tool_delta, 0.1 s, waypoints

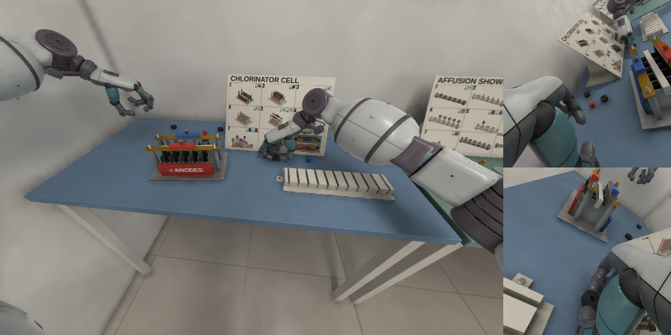R 96 415 534, 0 100 0, -98 0 20, 12, tips 25 35 133, 26 80 135, 9 55 79. L -436 267 639, 13 99 6, -91 14 -39, 18, tips 25 -32 134, 25 -85 135, 9 -55 92. Camera 419, 0 65 76, 100 0 0

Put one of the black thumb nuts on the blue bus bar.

R501504473499499500488t500502499i501497499m500500500 L500500500500500499501t500500500i500499500m500500500
